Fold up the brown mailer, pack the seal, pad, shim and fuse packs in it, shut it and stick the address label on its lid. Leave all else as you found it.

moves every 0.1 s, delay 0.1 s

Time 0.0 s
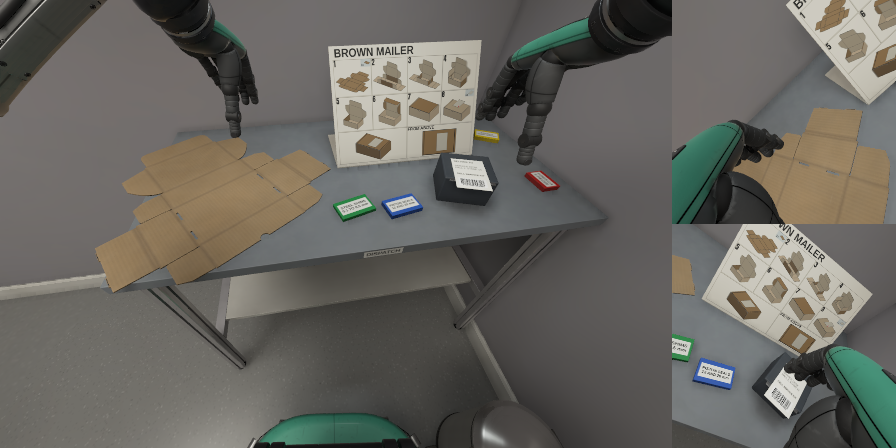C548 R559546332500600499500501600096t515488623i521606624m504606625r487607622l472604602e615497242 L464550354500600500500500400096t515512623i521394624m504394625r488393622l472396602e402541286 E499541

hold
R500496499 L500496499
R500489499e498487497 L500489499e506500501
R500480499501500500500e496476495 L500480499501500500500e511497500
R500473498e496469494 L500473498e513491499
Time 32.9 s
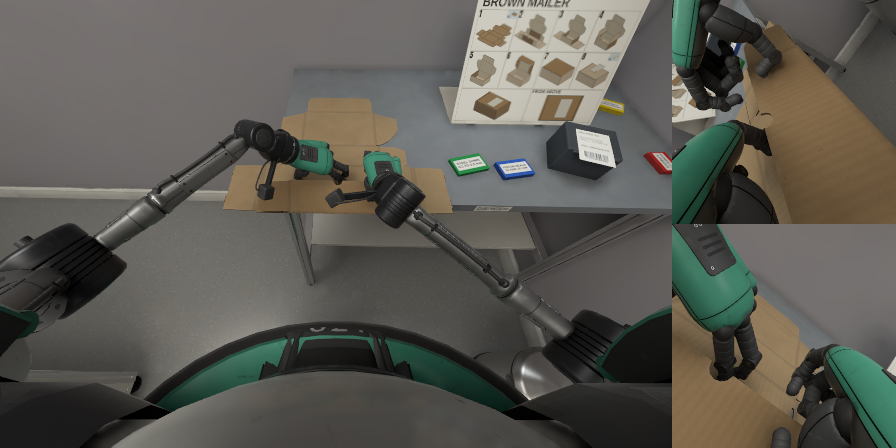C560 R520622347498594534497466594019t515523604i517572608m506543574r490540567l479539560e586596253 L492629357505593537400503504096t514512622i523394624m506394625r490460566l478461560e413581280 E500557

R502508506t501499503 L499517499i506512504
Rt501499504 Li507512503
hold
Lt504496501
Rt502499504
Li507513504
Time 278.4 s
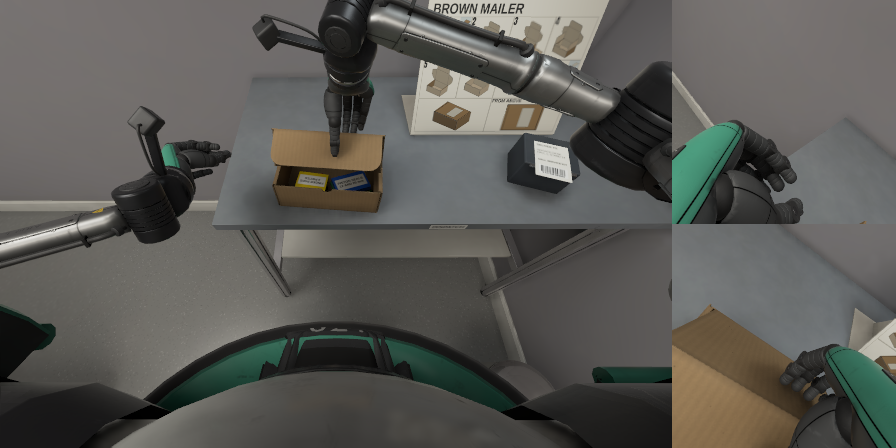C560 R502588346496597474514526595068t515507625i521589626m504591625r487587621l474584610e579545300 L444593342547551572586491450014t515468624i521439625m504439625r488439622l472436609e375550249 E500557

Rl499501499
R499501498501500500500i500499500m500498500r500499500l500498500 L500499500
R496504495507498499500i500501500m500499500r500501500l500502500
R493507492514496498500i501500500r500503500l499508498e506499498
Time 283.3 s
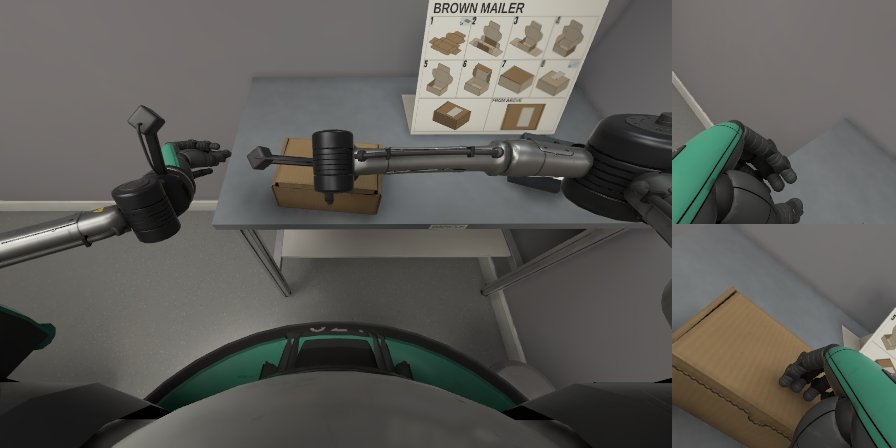C560 R499607334501600508511492599065t515508625i521586625m504589625r487586622l472589609e582555297 L444593343547551572586491450014t515468624i521439625m504439625r488439622l472436609e375550249 E500557

R500507500
R500506500
R500507500m501499500
R500507500
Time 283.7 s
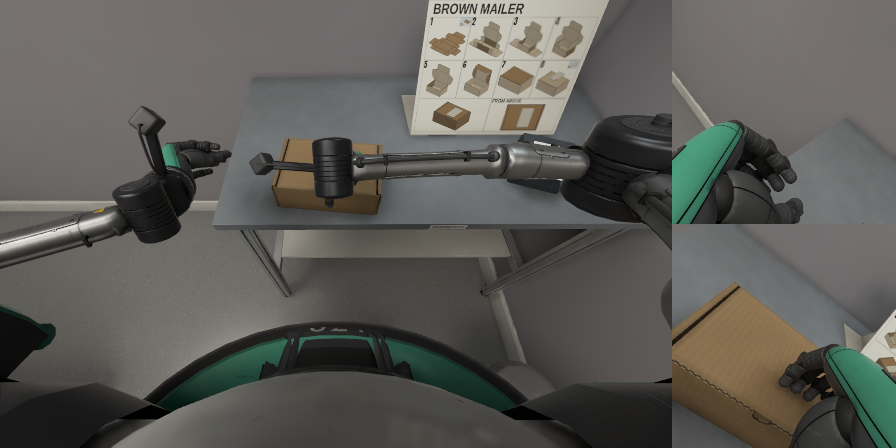C560 R499610334501600508511492599065t515508625i521586625m504589626r487586622l472589609e581556297 L444593343547551572586491450014t515468624i521439625m504439625r488439622l472436609e375550249 E500557

R500508500m501499500
R500509499
R500500500499500500500
hold
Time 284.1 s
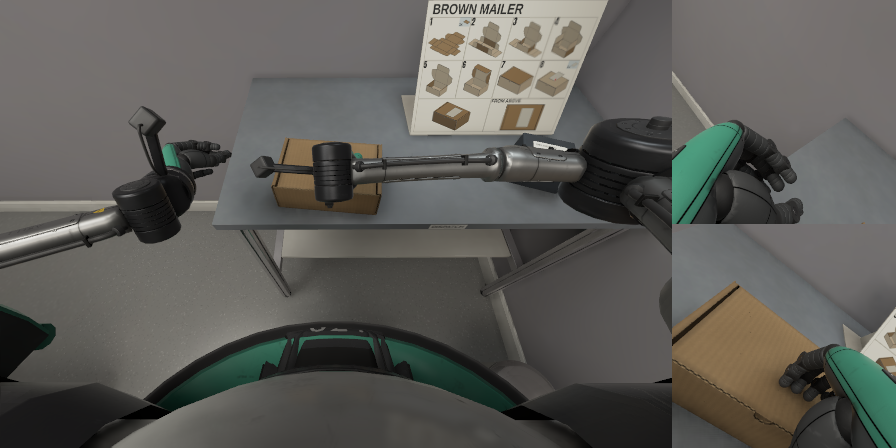C560 R499611334501600510511490599065t515508625i521586625m504588624r487586622l472589609e581556297 L444593343547551572586491450014t515468624i521439625m504439625r488439622l472436609e375550250 E500557

Rm500497501
hold
hold
hold
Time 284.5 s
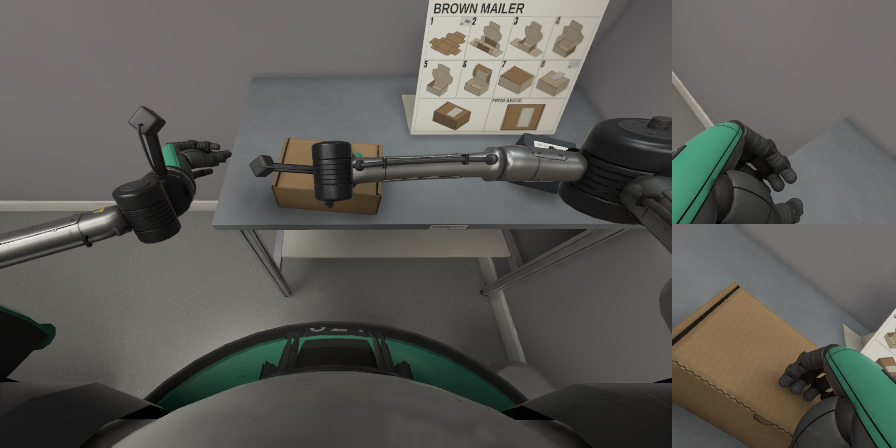C560 R499610334501600509511491599064t515508625i521586625m504587625r487586622l472589609e581556297 L444593343547551572586491450014t515468624i521439625m504439625r488439622l472436609e375550249 E500557

R501489500498499500500m500499500
R501475500t500502500i500497500m500497500r500497500l500498500
R500459501500500500500t500508500i500492500m500492500r500495500l500492500
R500454500t500501500i500499500m500499500r500494500l500494500e500480506
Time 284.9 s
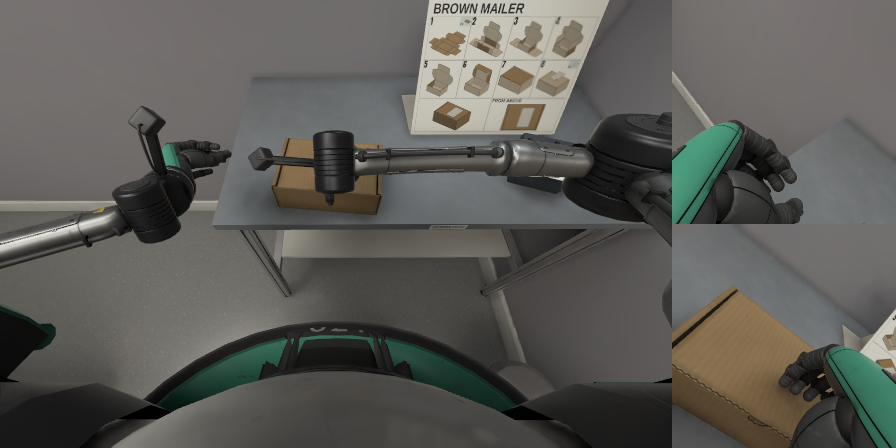C560 R499606334501600507511493599063t515508625i521585625m504586626r487586622l472588609e582555297 L444593343547551572586491450014t515468624i521439625m504439625r488439622l472436609e375550249 E500557

R500467500t501505500i500498500m500498500r500494500l500495500
Rt500501500i500498500m500497500r500498500l500499500
R500499500t500504500i500495500m500495500r500496500l500497500
Rt500504500i500495500m500494500
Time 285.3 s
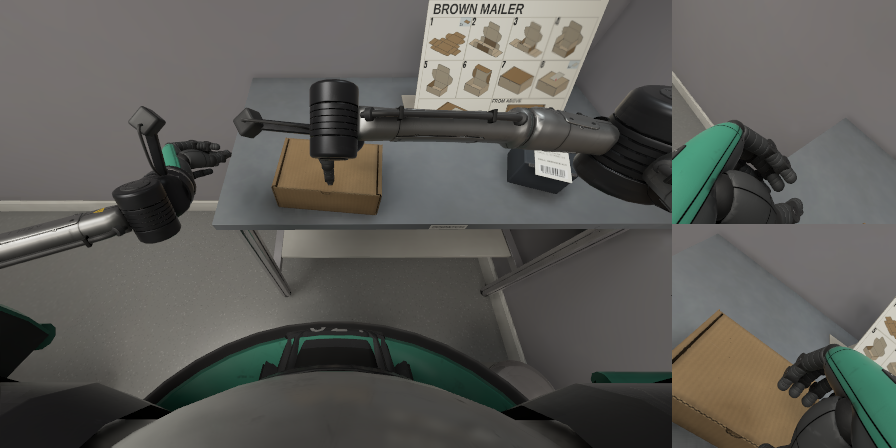C560 R499593334501600508511492599053t515513625i521581625m504581626r487579622l472581610e582549299 L444593343547551572586491450014t515468624i521439625m504439625r488439622l472436609e375550249 E500557

Rt500501500i500499500m500499500r500498500
Rt500503500i500499500m500499499
Rt500499500i499504501m500496498r500499500
Rt500490501i498510501m500480487r501486494l501493499
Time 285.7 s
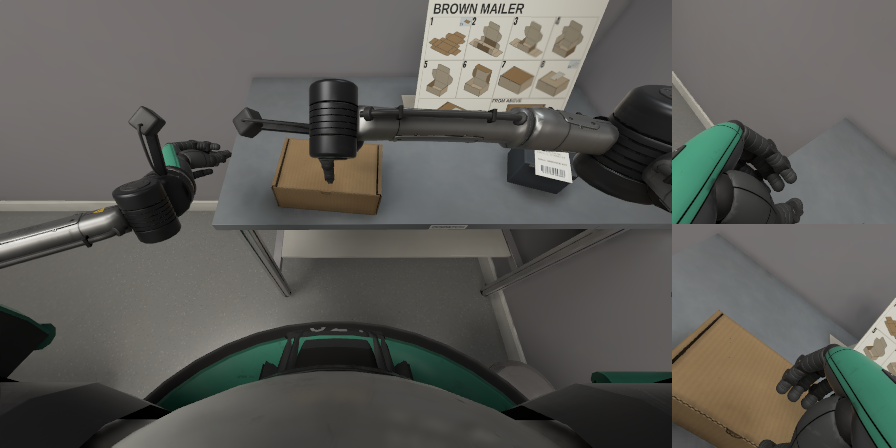C560 R499593334501600508511492599046t515517625i521577626m504577625r487576622l472578610e582549299 L444593343547551572586491450014t515468624i521439625m504439625r488439622l472436609e375550249 E500557

Rt500482501i496521500m501472472r502468475l504476491
Rt500477498i495521498m502474459r502467456l507462471
Rt501482498i497513498m502488466r503482455l506470457
Rt500489498i498508498m501496484r501495475l503488465
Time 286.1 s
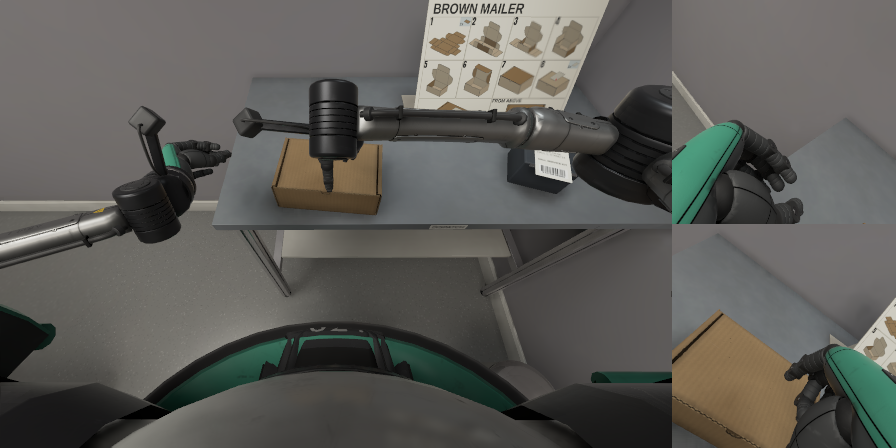C560 R499593334501600508511492599062t515496625i516600625m506545587r490541585l478543589e582549299 L444593343547551572586491450014t515468624i521439625m504439625r488439622l472436609e375550249 E500557

Rt500495499m500499493r500500493l500500481
Ri500502499m500500496r500500498l500502494
R503500500t500504501i500497501r500501496l500501497
R521502499504501499500t500510501i500492501
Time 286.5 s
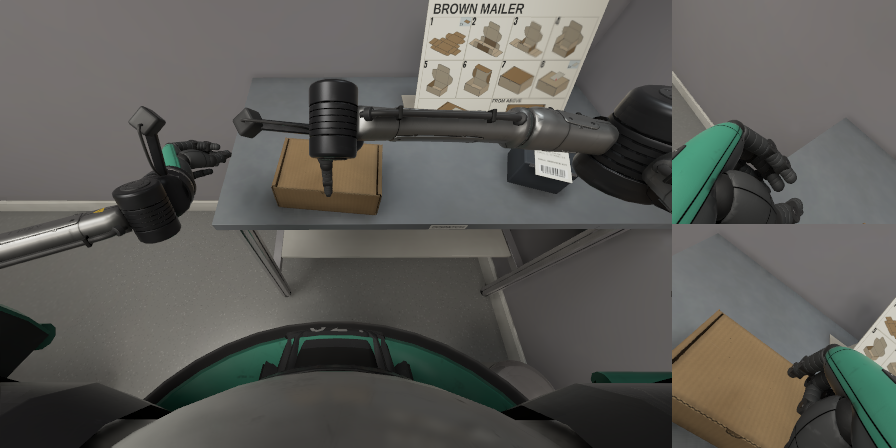C560 R499593334501600508511492599071t515488623i515603625m506544575r490540569l479539561e582549299 L444593343547551572586491450014t515468624i521439625m504439625r488439622l472436609e375550249 E500557

R541504499508503498500t500513501i500488500
R553506498510503498500t500513500e544497476
R554506498510503498500t500512500i500495498e545495472
R553506499510503497500t500512500i500494499e542495469
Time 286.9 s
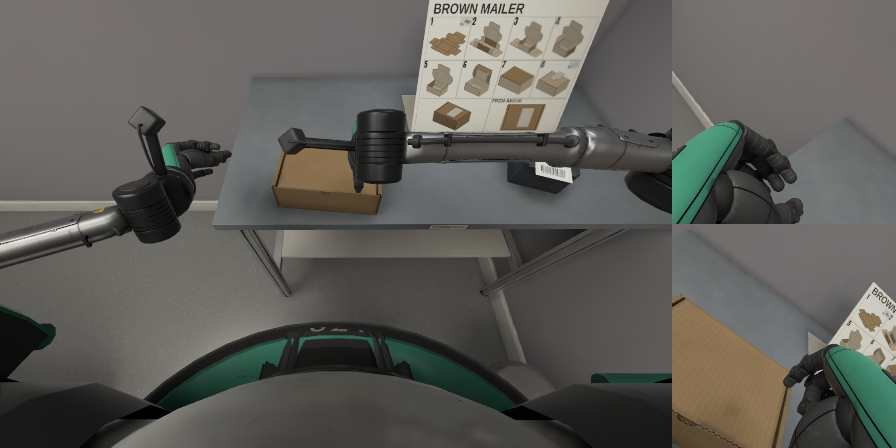C560 R516595334504598518514481597048t515504624i515589625m506544574r490540566l479539560e594549292 L444593343547551572586491450014t515468624i521439625m504439625r488439622l472436609e375550249 E500557

R552506499510503497500t500513500i500489500e540496465
R552506499510503497500t500511500i500487500e538495461
R553506499511504497500t500509500i500487500e535494459
R553506499511504498500t500508500i500489500
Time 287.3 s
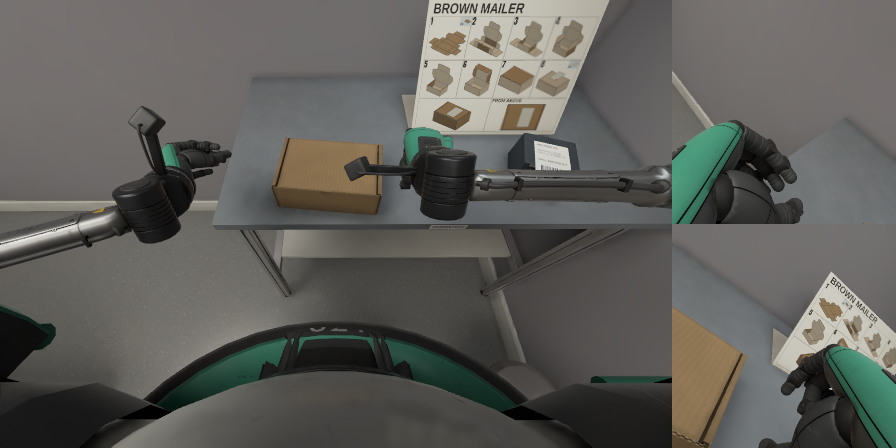C560 R535597333508595530516469594030t515517624i515579625m506544574r490540566l479539560e611547278 L444593343547551572586491450014t515468624i521439625m504439625r488439622l472436609e375550249 E500557

R552507498510503498500t500499500i500498500
R552507499510503497500t500505499i500494499m500500498r500500499l500500498
R552506499510503497500t500503500i500497500m500499500r499500500l500499500
R553506499510503497500t500502500i500498500r499500500
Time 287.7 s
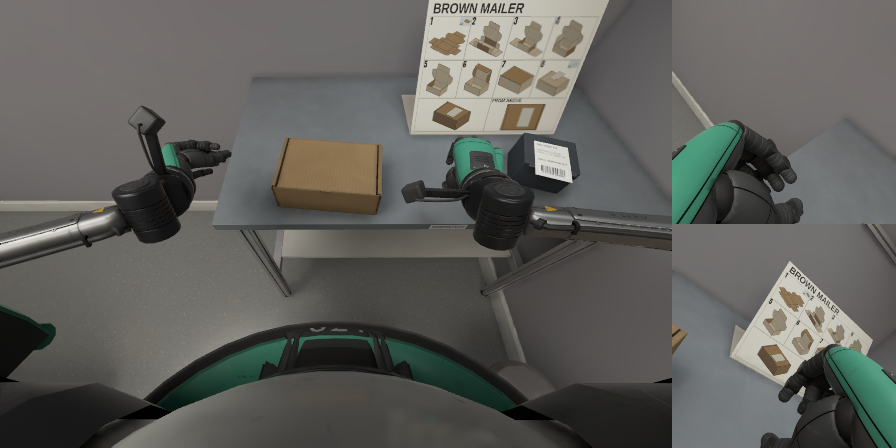C560 R560599333514588545519453586018t515524624i515569625m506544573r490540565l478539559e622544259 L444593343547551572586491450014t515468624i521439625m504439625r488439622l472436609e375550249 E500557

R553506499511503498500t501506499i501494499m500500499r500500499l501500499
R553507499511504498500t500501500i499500500m500501500r501500500l501500500
R553507499510504498500t500505499i500496499m500501500l500500499
R552507500510503497500t499498501i499503501m500500501r500500501l500500501
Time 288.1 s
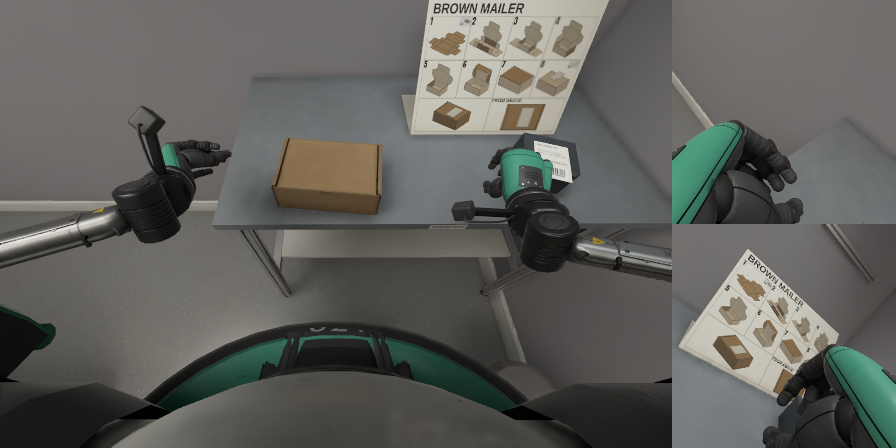C560 R582602333519580557521440577013t516527624i515566625m506544573r490540565l479539559e627539241 L444593343547551572586491450014t515468624i521439625m504439625r488439622l472436609e375550249 E500557

R552507500510503497500i500502501
R553507499511503498500
R553507499511503498500
R553507500510504497500
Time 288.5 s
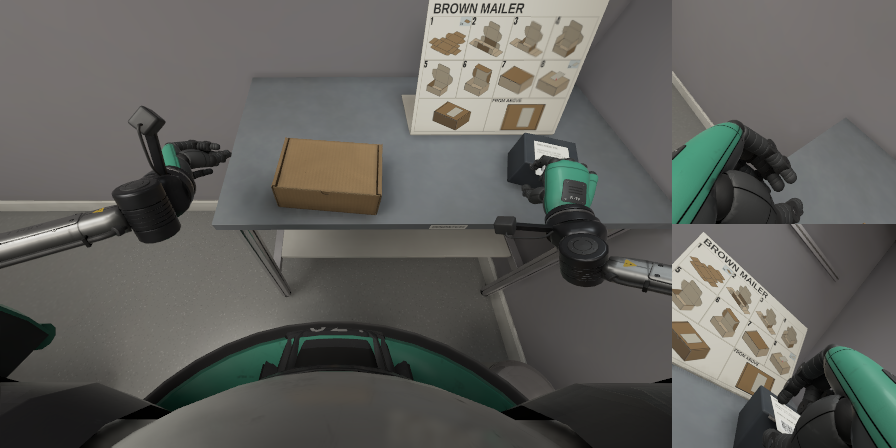C560 R604604333524570567522428566015t515526625i515568626m506543574r490540566l479539560e628535232 L444593343547551572586491450014t515468624i521439625m504439625r488439622l472436609e375550249 E500557

R549508500509504497500
R531518499506502499500
R512527499503501500500
R500521500
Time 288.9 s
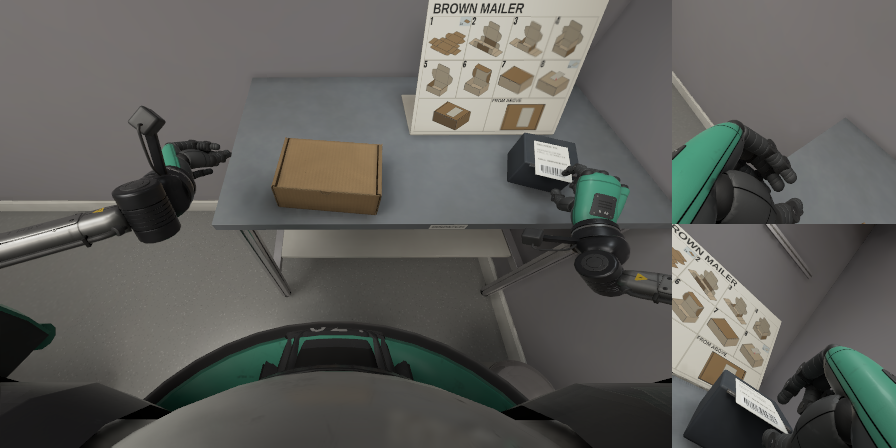C560 R621610332528562574522421558015t515526625i515568626m506543574r490540566l479539560e628536233 L444593343547551572586491450014t515468624i521439625m504439625r488439622l472436609e375550249 E500557

hold
hold
hold
R500500500
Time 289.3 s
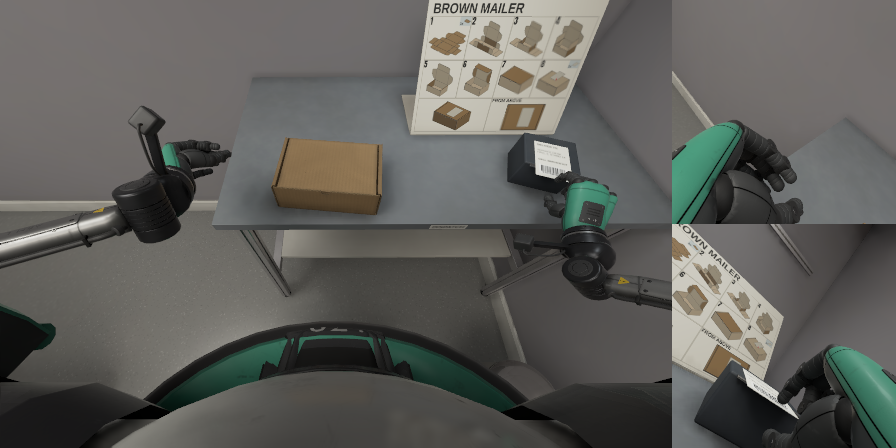C560 R621613332529561574522421557015t515526625i515568626m506543574r490540566l479539560e628539236 L444593343547551572586491450014t515468624i521439625m504439625r488439622l472436609e375550249 E500557

R501500502
R503498508
R506496514500499500500
R507496517
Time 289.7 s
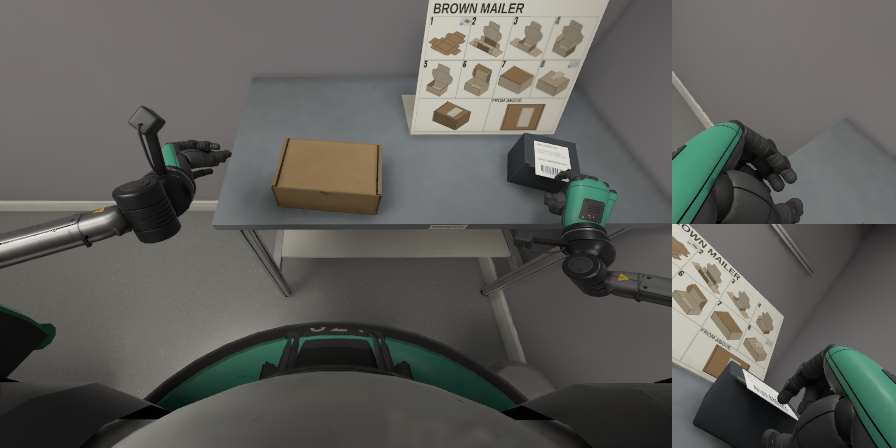C560 R621613334529561574522421557015t515526625i515568626m506543574r490540566l479539560e628539237 L444593343547551572586491450014t515468624i521439625m504439625r488439622l472436609e375550249 E500557

R508498518500499500500
R507499519500499500500
R506500517
R504500511
